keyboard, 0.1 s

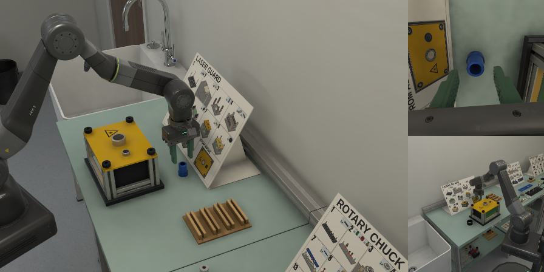R -81 969 1288, 0 100 0, -87 0 -50, 47. Base. Camera 1923, -1 57 82, 100 1 0

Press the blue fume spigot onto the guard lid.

> f4
